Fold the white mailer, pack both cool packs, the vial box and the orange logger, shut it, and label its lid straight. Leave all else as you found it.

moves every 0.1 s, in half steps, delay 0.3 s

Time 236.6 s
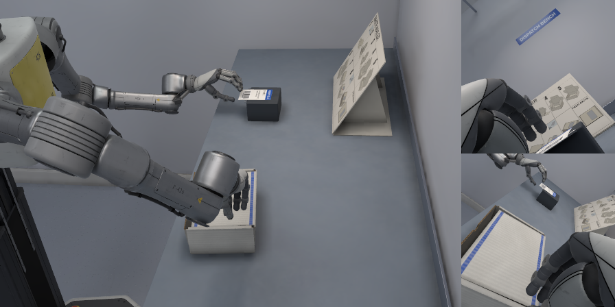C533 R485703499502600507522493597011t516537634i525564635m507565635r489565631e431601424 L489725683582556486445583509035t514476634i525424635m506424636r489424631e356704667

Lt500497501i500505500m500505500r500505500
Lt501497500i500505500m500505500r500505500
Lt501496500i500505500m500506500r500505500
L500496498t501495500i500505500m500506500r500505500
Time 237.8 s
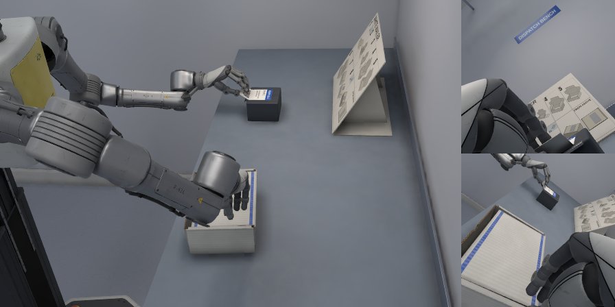C533 R485703499502600507522493597011t516537634i525564635m507565635r489565631e431601424 L495720682582556486445583509003t516462634i525442636m506444636r489443632e359703669

L542426493t500492497
L536430493t501490497i499506498m500504499
L520454494t501489496m500505498
L506480496t501488496i499507498
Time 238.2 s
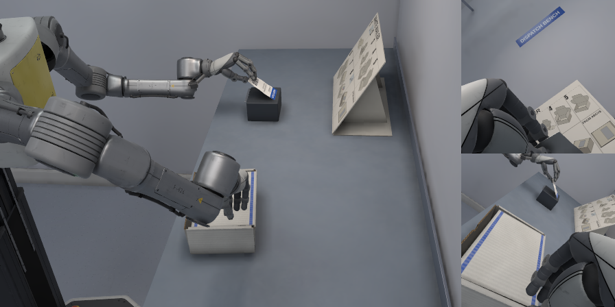C533 R485703499502600507522493597011t516537634i525564635m507565635r489565631e431601424 L504707681582556486444583509000t517459634i525445635m506445635r489447632e365698674

Lt501487495i498508497
Lt501486495m499506498
L496498492t501484494i498508496m499506497
L489496454500498500500t501483494i498509496
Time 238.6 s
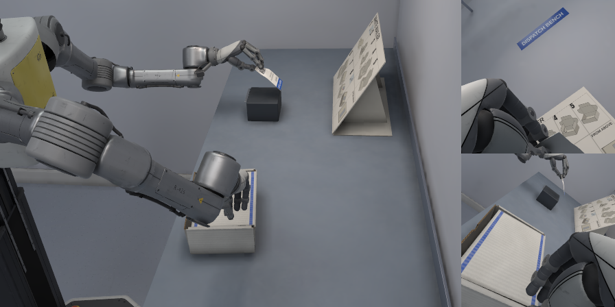C533 R485703499502600507522493597011t516537634i525564635m507565635r489565631e431601424 L509698680582556486444583509000t517458634i525446635m507446635r489449632e369694677

L478494414t501482493m500506497
L472490391t502481493i497510496
L472488389500498498500t502480492m500507496
L474492389t502479492i497511495
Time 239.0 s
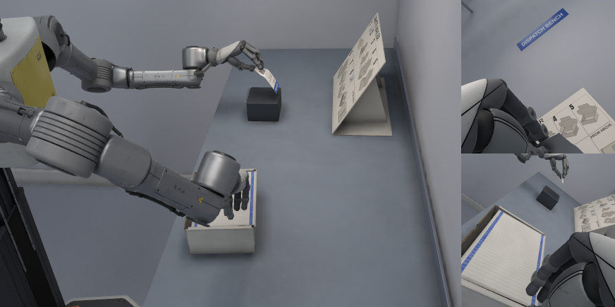C533 R485703499502600507522493597011t516537634i525564635m507565635r489565631e431601424 L508698676582556487444583509000t517458634i525446635m506447635r489449632e368695676

L476492391500498500500t502478491i497512495m499508496
L476492393t502477491i497513495
L474492393500498500500t502477490i496513494e499532456
L474494391t502476489i496514493m499509495
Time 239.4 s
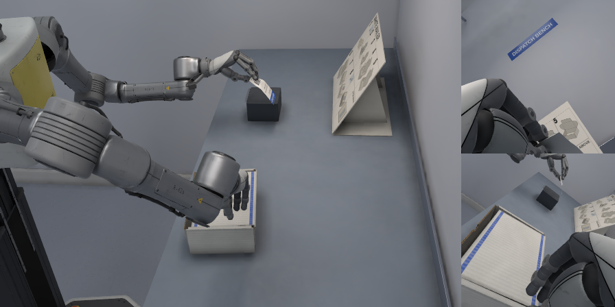C533 R485703499502600507522493597011t516537634i525564635m507565635r489565631e431601424 L502696651582556489445583508000t517458634i525446635m507446635r489449632e363706664

L474492391t502474488i496515493
L474494391500500500500t502474488m500510495
L474496391500498500500t502473488
L474496391t503472487i494515493m499511494
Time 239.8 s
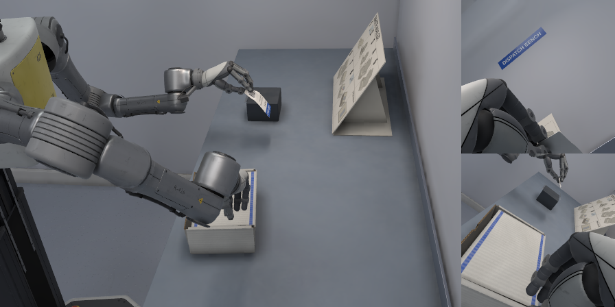C533 R485703499502600507522493597011t516537634i525564635m507565635r489565631e431601424 L498695631582556490444583507000t517457634i523446635m506446636r489449632e362712657

L474496393t503471486i494516492
L474498393500498500500t503471486e502526416
L474498393t503471486i494517492e502522414
L474498393t503472486i498519491e507514436
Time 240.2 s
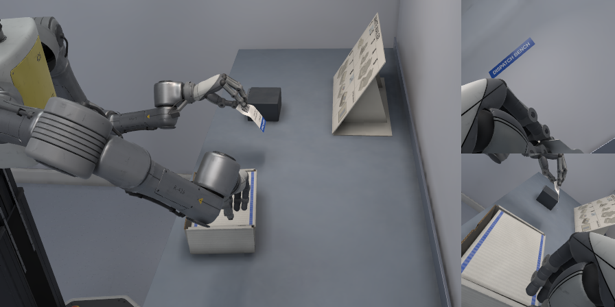C533 R485703499502600507522493597011t516537634i525564635m507565635r489565631e431601424 L493694608582556492444583506000t517457634i528447635m509446636r489449632e362719641

L474500393500500500500t503472487e521506466
L476502393498498500500t503472487m498512493e534502485
L476504395t503472487i496518492e544498493
L474504395500500500500t503472487i496517492e556496495
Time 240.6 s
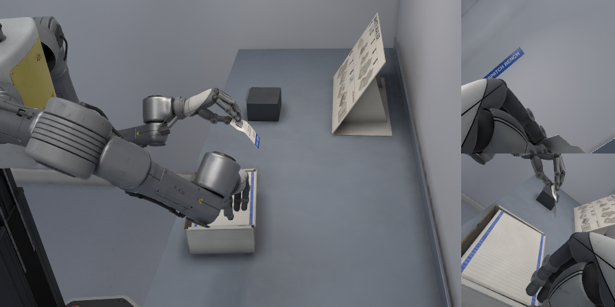C533 R485703499502600507522493597011t516537634i525564635m507565635r489565631e431601424 L487694582582556493444583505000t517456633i524446636m508446636r489449632e363724623

L474502395500500500500t503472487e568492491
L474502393t503472487e578490484
L474502393500500500500t503472487e579488470
L474504395500498502500t503472487m497513493e555492443
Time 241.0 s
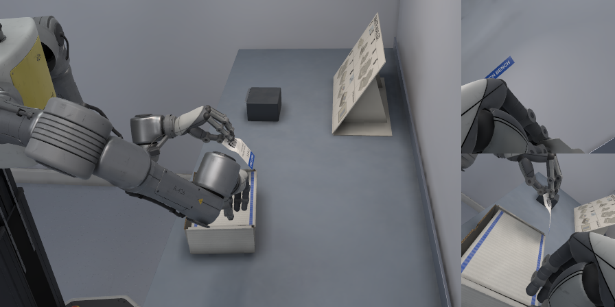C533 R485703499502600507522493597011t516537634i525564635m507565635r489565631e431601424 L482695559583556495444583504000t517457634i524446635m509446636r489449632e373724620

L476502403t503472487e526498425
L483500438t503472487e509500446
Lt503472487m501511494
L498498502500500500500t502472487
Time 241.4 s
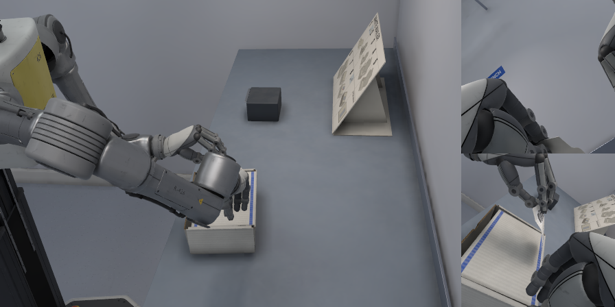C533 R485703499502600507522493597011t516537634i525564635m507565635r489565631e431601424 L478695539583556496444583503000t517457633i524446636m507446636r489449632e383722614

Lt501479491i498514494m500509494
Lt501481492i498512494m497510494
Lt501481492i498512495
Lt501481493m500510495
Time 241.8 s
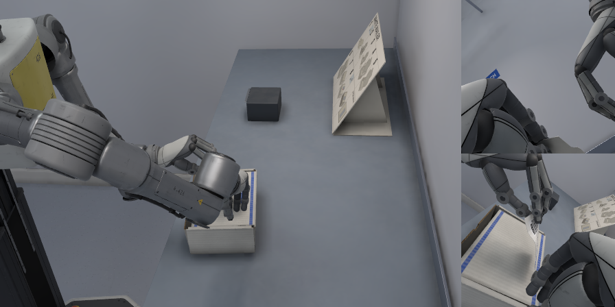C533 R485703499502600507522493597011t516537634i525564635m507565635r489565631e431601424 L476696531583556496444583503000t517457633i524446636m508446636r489449632e384722607

L496498504t501481493m502509496
Lt501481492m501508495
Lt501481492i496511495m500509494
Lt501481492m499510494
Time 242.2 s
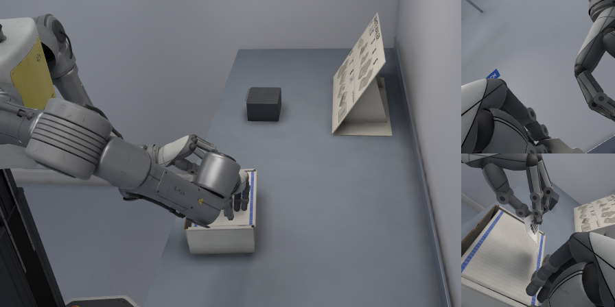C533 R485703499502600507522493597011t516537634i525564635m507565635r489565631e431601424 L476696531583556496444583503000t517457634i526446636m504447636r489449632e384722607

Lt500481493i496512495
Lt500482493
L506508500504502500500t500482493
L520526496514502500500t500481492i498514494
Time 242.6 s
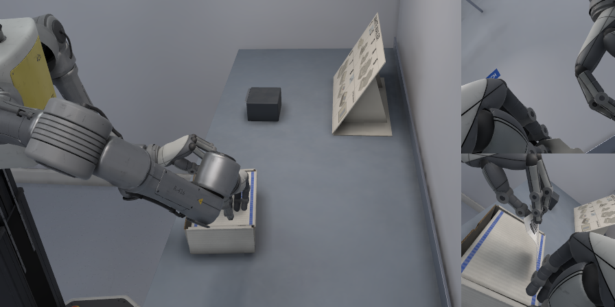C533 R485703499502600507522493597011t516537634i525564635m507565635r489565631e431601424 L476696531583556496444583503000t517457634i525445636m507446635r489449632e384722607

L524534495516502500500t500481492
L512526498t500481492i497513494
L496518502t501478491
L484514502t501478490
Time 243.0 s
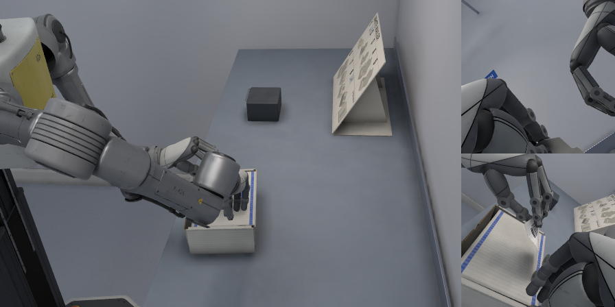C533 R485703499502600507522493597011t516537634i525564635m507565635r489565631e431601424 L479699531583556499444582509000t517457634i526446636m506446635r489449632e386722607

R500502520 L476516501t501477490i495514494m499510494
R505514548 L472524503t501477490
R508524572 L472532505t501478490
R510526580 L476534505t501477490i495516493
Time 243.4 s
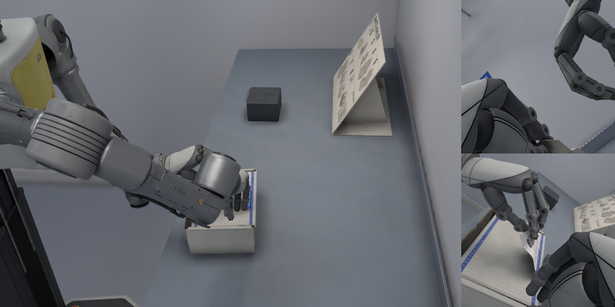C533 R485703499502600507522493597011t516537634i525564635m507565635r489565631e431601424 L479703530582557500444582510000t517457634i526446636m506446635r489449632e385722608

R508524580 L478534504t501477490
R506524578 L480534502t501476490m502510495e494500512
R506524578 L484530502t500479492i493512495
R508524578 L488526502t499486494i493511495m502507497
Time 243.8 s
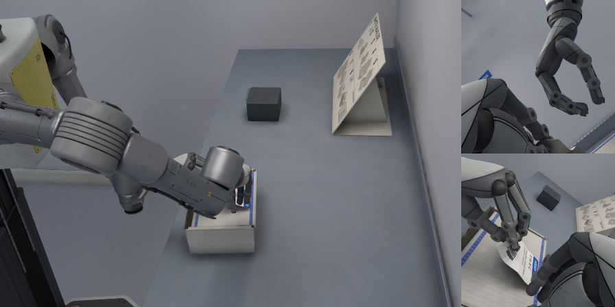C533 R487708511501600507522493597012t516537634i525564635m507565635r489565631e439605432 L473709531583556500444582510000t517456633i527446636m503447635r489449631e380723611

R507528562 L492518502t499486494i492512494
R501538530 L496508502500500500500t499486494i493514494m500507497
R498538508 Lt502481492i495515494m499503498r500497500
R498526500 Lt502477490i495519492m499506497r500499500
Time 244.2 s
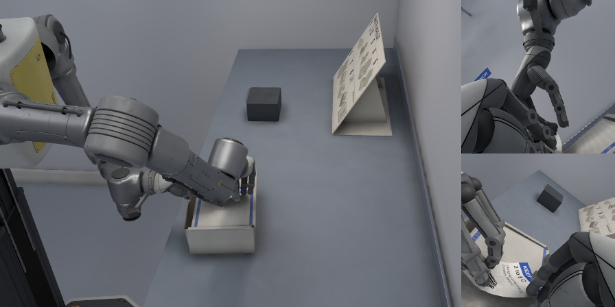C533 R489713528501600507522493597012t516537634i525564635m507565635r489565631e448611443 L470716531583556500444582510000t518453633i528447635m506450634r489449632e379723613

R498516500 Lt503474487m499507496
Rt500499500 Lt503473486i495521490r500501500
Lt503473486
Rt500498501 Lt503474487r500501500
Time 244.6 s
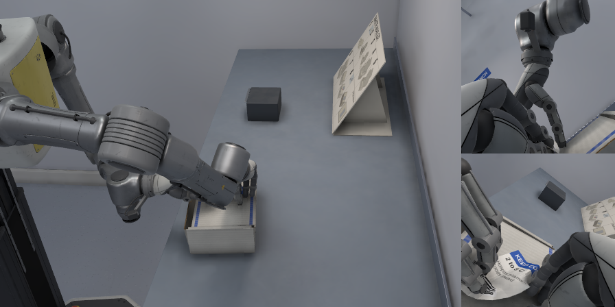C533 R489720531502600507522493597011t516538634i525564635m507565635r489565631e450617446 L470717531583556500444582511000t518453633i525445636m507451634r489447632e378723613

L500500504t502475487i494522490
R498508502t500498501 Lt502475487
R498500502t499497501 Lt502475487
R496492496 Lt502474487i493522490
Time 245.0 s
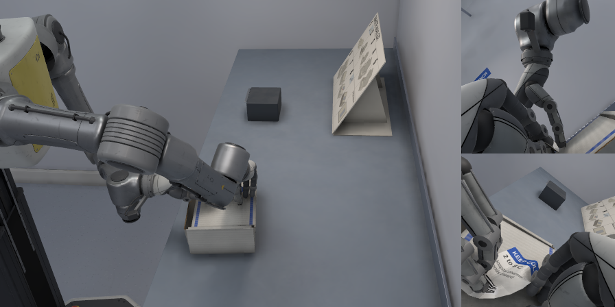C533 R489720531502600506522493597011t516538634i525564635m507565635r489565631e450617446 L470717531583556500444582511000t518452632i525444636m506452634r489448632e378723613

R496486484 Lt502474487
R491484468t500499500 Lt502475487
R483490450t500501500 Lt502474487i493523489m500506497
R475496439 Lt502474487
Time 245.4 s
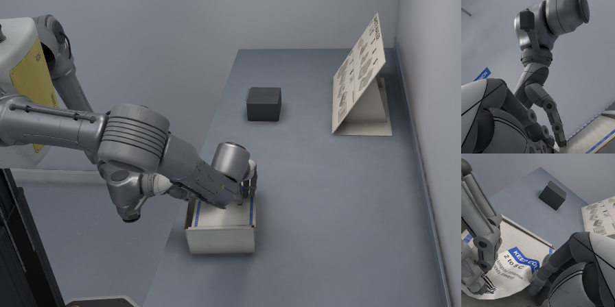C533 R489719531501600506522493597012t516536635i525564635m507565635r489565631e450616445 L470717531583556500444582511000t518451632i527445636m506452634r489449632e378723613

R473496439 Lt502474487
R481504454 Lt502474487
R490520478 Lt502474487
R496522496 Lt502474487
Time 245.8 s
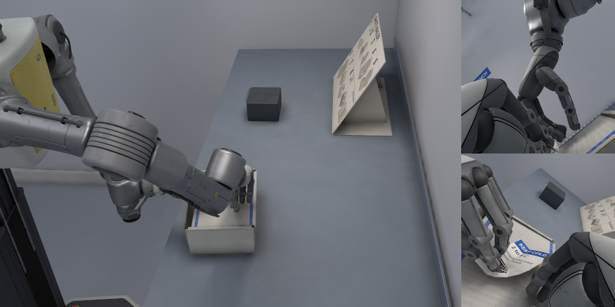C533 R487717521502600507522493597013t516536635i525564635m507565635r489565631e445615437 L470717531583556500444582511000t518452633i527445636m506452634r489449632e378723613

R500510504 Lt502474487
R498508504 Lt502474487m499506497
Lt502474487
Lt502474486
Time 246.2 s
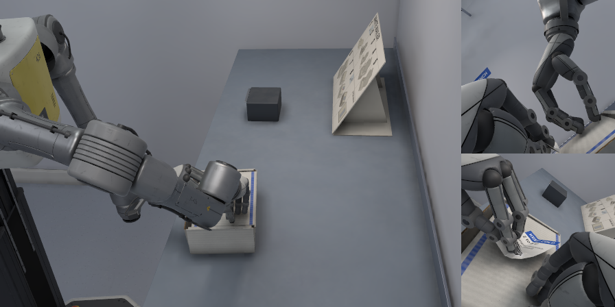C533 R484719515502600507522493597012t516537635i525564635m507565635r489565631e441616432 L470717531583556500444582511000t518452633i527446636m506452634r489449632e378723613

L502496504t502474487m501506496
L504488508t502474487
L508480510t502477489i493521490m500504497
L510474512t501483492i494518492m499502499
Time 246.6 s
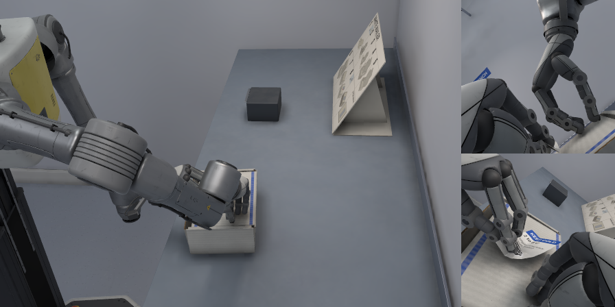C533 R484720515502600507522493597012t516537634i525564635m507565635r489565631e442616433 L470717531583556500444582511000t518452633i527445636m505452634r489449631e378723613

Rt500499499 L510470514t501483492
L512468516t501483492
Rt500499500 L512466516t501482492
L512468516t501482492
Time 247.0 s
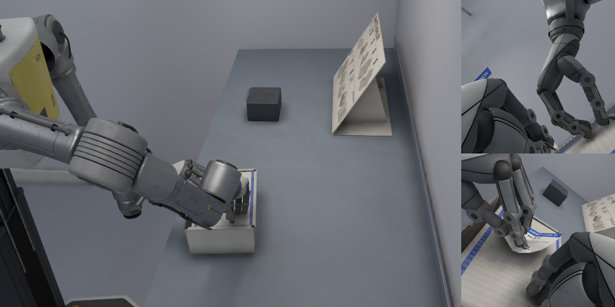C533 R484720515502600506522493597012t516537634i525564635m507565635r489565631e442616433 L471714532583557500444582511000t518452633i526445636m506452634r489449631e379723613

Rt500500501 L512468516t501482492
L512466516t501482492m500499500
L508472512t501482492e516496504
Lt501482492
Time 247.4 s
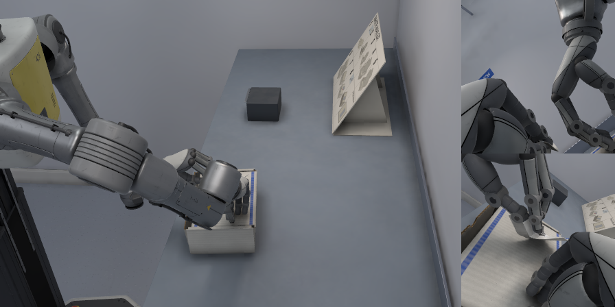C533 R484720515502600506522493597012t516536634i525564635m507565635r489565631e442616433 L474707536582557500444582511000t518453633i524444636m506453633r489449631e381723615

L500496504t500482492
Lt500482492
Lt500482492
Lt500482492
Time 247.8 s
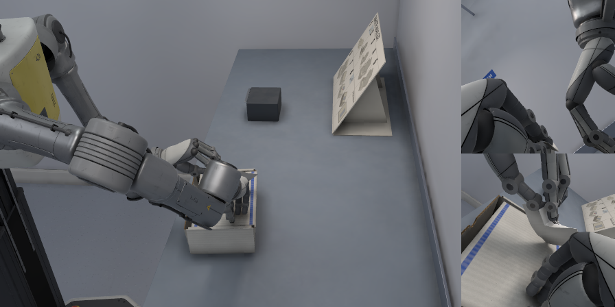C533 R484720515502600506522493597012t516536634i525564635m507565635r489565631e442616433 L476702538582557500444582511000t518452633i524444636m506453633r489449631e383722615

Lt500482492
L500500502t500482492
Rt500500501 Lt500482492
Lt500482492
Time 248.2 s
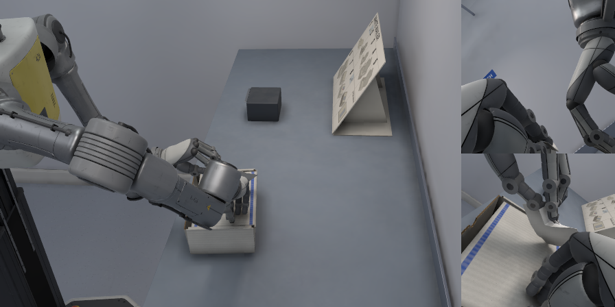C533 R484720515502600506522493597012t516536634i525564635m507565635r489565631e442616433 L476702538583556500444582511000t518452633i524444636m506453633r489449631e383722615

Lt500482492
Lt500482492m500499501
Rt500499500 L500496502t500482492
L498482498t499482492
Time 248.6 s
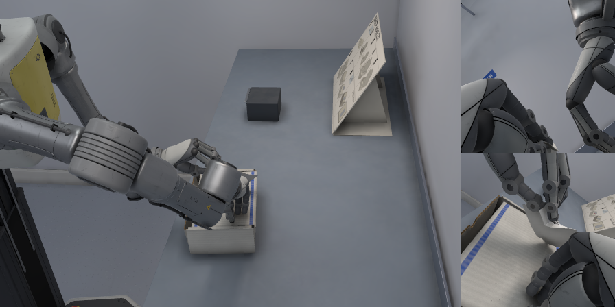C533 R484720515502600506522493597012t516537635i525564635m507565635r489565631e442616433 L476702538583556500444582511000t518452633i524444636m506453633r489449631e383722615

L496464492t499482492
L494456488t499482492
L494458490t499482492
L496474494t499482492
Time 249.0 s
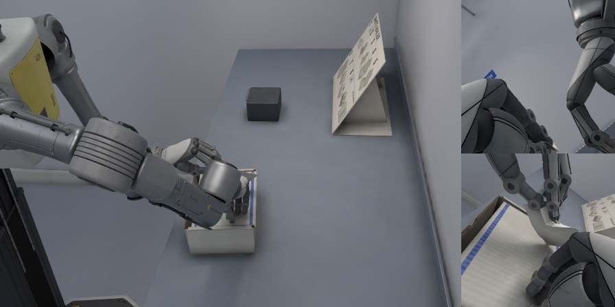C533 R484720515502600506522493597012t516536634i525564635m507565635r489565631e442616433 L476700537583556500444582511000t518453633i524444636m506453633r489449631e383722613

L498490500t499482492
Lt499482492
Lt499482492
R498506502 L498500502502502500500t499482492
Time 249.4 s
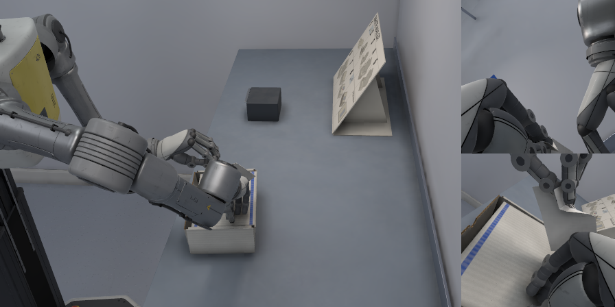C533 R484720515502600506522493597012t516537634i525564635m507565635r489565631e442616433 L475693535583556500444582511000t518453633i524444636m506453633r489449631e384722610

R498494502 L496502500512508496500t499482492
R500480500 L494506500524516493500t498482492
R512466484 L492506498530520493500t498482492e531486555
R523460464 L490504498532522493500t499480491i496520491
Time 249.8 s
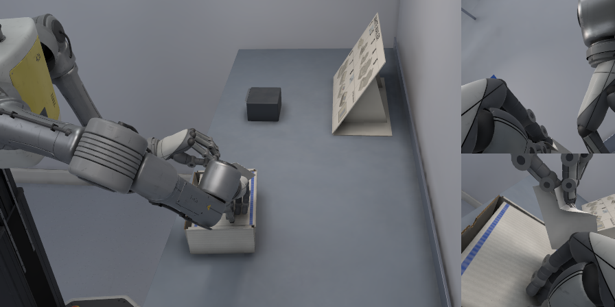C533 R484720515502600506522493597011t516537634i525564635m507565635r489565631e442615433 L475693535583556500444582512000t518453633i524444636m506453633r489449631e385722611

R529462453 L490506498532522493500t499477489i495522490m501500500
R529464455 L492508498532522491500t498480491i496520491m500499501
R519476472 L492508498530522493500t498482492i495519492m500499501
L494508500530522493500t499479490i494520490
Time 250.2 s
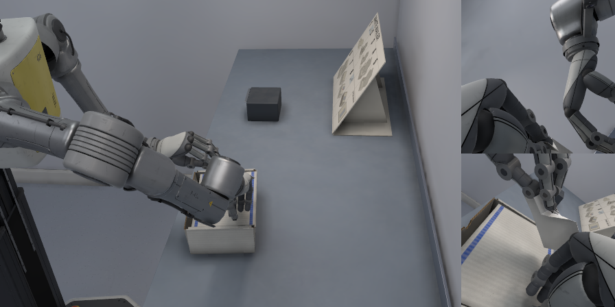C533 R487714511502600507522493597012t516536635i525564635m507565635r489565631e440611431 L474695534585552500451580535000t518452633i525444636m506453633r489449631e390720619

L492510500532522493500t498480491i496520491
L492510500532522493500t498479490i495521491e545466547
L492514498532522493500t499476488i494522489m500501499
L492514498530522493500t499473486i494524488m500502499
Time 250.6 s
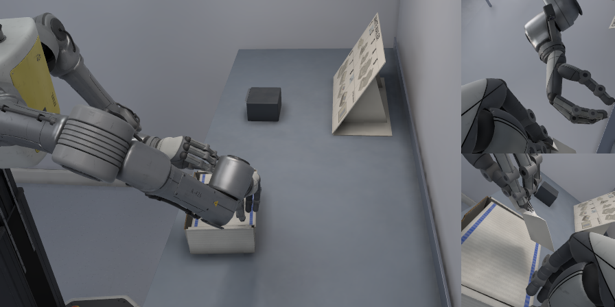C533 R491709504502600507522493597012t516536635i525564635m507565635r489565631e438607430 L473697533588546497465570562000t518452633i526445636m506453634r489449631e397714632

L492516498530522493500t499473486
L492518498532522493500t499474486
L492522498532522493500t499474486i493524488
L494522498532522495500t499474486e549452531
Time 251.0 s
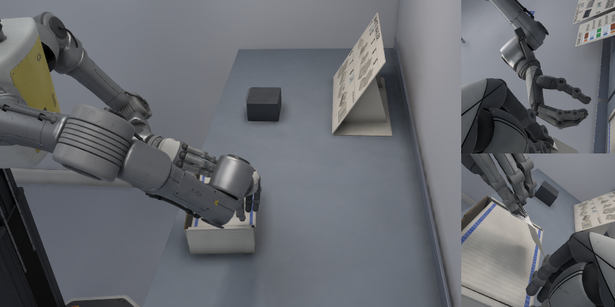C533 R491710505502600507522493597012t516536635i525564635m507565635r489565631e438607430 L472699532590543494478557580000t518452633i526445636m506453634r489449631e404709639

L494524500532522495500t499474487e551448527
L494522500528520495500t499474487e546452521
L494512500518512496500t499474487
Lt499474487
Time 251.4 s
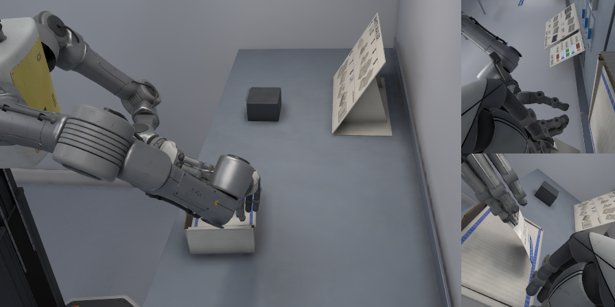C533 R491709505502600507522493597012t516536635i525564635m507565635r489565631e438607430 L471704531591539489497534594000t518452632i526445636m506453634r489449631e415698647

Lt498477489i493523489m500501500
L498498502t497483492i494520491m500499500
Lt497483492
Lt497483492
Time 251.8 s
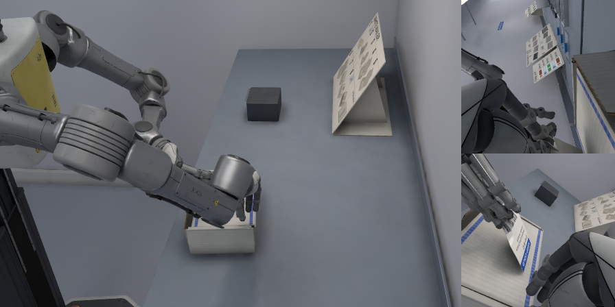C533 R491710505502600507522493597012t516536635i525564635m507565635r489565631e438607430 L470707531591538487504523597000t518451632i526445636m506453634r489449631e418694648

Lt497483492
R500498504 Lt497483492
Lt497482492
Lt497482492
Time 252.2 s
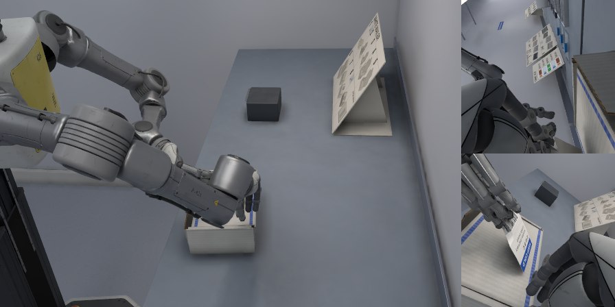C533 R491709505502600507522493597012t516536635i525564635m507565635r489565631e438607430 L470707531591538487504523597000t518452633i526445636m506452634r489449631e418694648

Lt497482492
Lt497482492
L502502502496500500500t497482492
L512504504486500500500t497482492
L514508506484500500500t497482492
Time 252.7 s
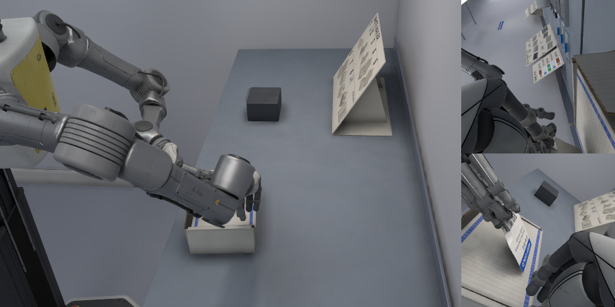C533 R492709505502600507522493597012t516536635i525564635m507565635r489565631e438607430 L470707531591538487504523597000t518452633i526445636m506452634r489449631e418694648

L508510506t498481491i493521490
L500510504t497482492i494520491
L492510500t497482492
L490510500500500498500t497482492
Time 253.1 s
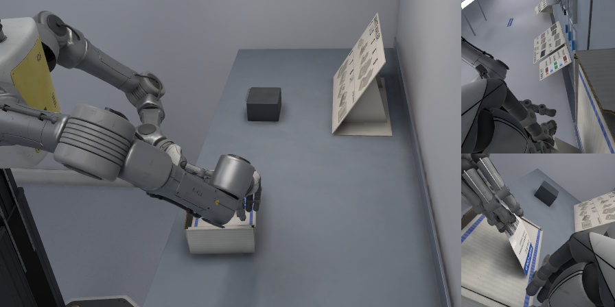C533 R492709505502600507522493597012t516536635i525564635m507565635r489565631e438607430 L473709532591537484504531595000t518452633i526445636m506452634r489449631e413698649

L488512502500500496500t497482492i495520491
L486516504500500494500t497482492
L486518502498500494500t497482492
L488518502t497482492i494520491
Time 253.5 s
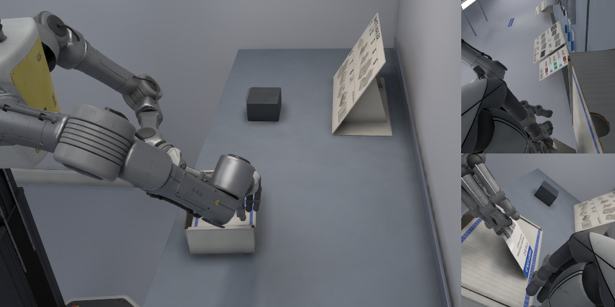C533 R492709505502600507522493597012t516536635i525564635m507565635r489565631e438607430 L471711532592536484505531595000t518453633i525445636m506452633r489449631e411700649

L490518502500500496500t497482492
L492512502t497482492
Lt497482492
Lt497482492
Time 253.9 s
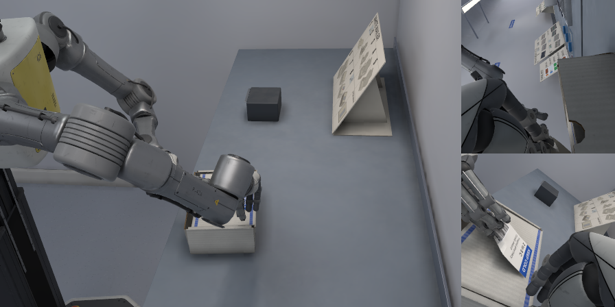C533 R492709505502600507522493597012t516536635i525564635m507565635r489565631e438607430 L469715532593533484505531595000t518453633i526445636m506452634r489449631e406703648

Lt497482492
Lt497482492
L498498500t497482492
Lt497482492
L498496500t497482492
L498496500t497482492
Lt497482492
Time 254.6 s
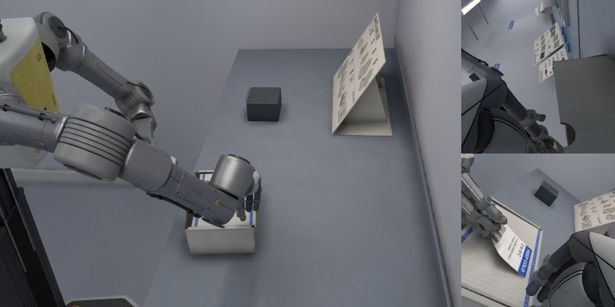C533 R492709505502600507522493597012t516536635i525564635m507565635r489565631e438607430 L469716532593533484506531595000t518453633i526445636m506452634r489449631e405704648

Lt497482492
Lt497482492
R496498506 Lt497482492
R493500534 L498498500500498500500t497482492
R493504566 L498498498500496500500t497482492
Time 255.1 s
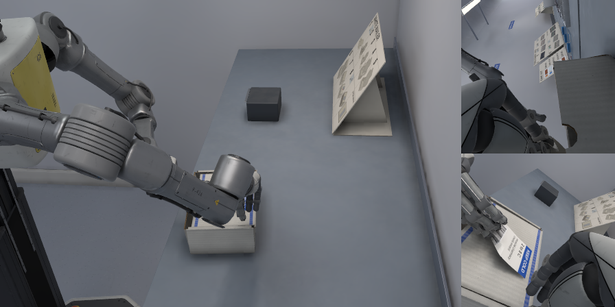C533 R492709505502600507522493597012t516536635i525564635m507565635r489565631e438607430 L469716531593533484506531595000t518453633i526445636m506452634r489449631e405704648

R492504582 L496500498500494500500t497482492
R492504584 L496500498t497481492e506502490
R490504584 Lt497481492
R490508576 Lt497481492
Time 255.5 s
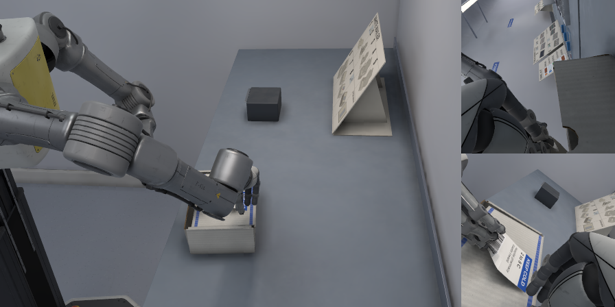C533 R491710514501600507522493597012t516536635i525564635m507565635r489565631e441608433 L469716531593533486504531595000t518453633i526445636m506452634r489449631e405704647

R493522548 Lt497481491
R496536518 L498498500t497481491
R498536502 L500500498t497481491
R498528498 L502500498t497481492
